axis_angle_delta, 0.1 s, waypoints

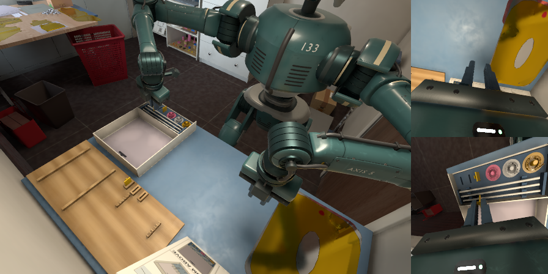R 346 -334 881, -17 -25 -95, 0 97 -25, 8. L 454 146 930, -9 1 -100, -1 100 1, 22. Base. Camera 728 145 1371, -57 -36 -74, -60 80 8

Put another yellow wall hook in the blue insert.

right position: -5.0 -3.2 -1.7; rotation: -0.77 0.62 -0.15 2.4; gripper: 0.0
left position: 0.0 0.0 -0.1; rotation: -0.76 -0.41 0.51 0.3
base: 0.0 0.0 0.0
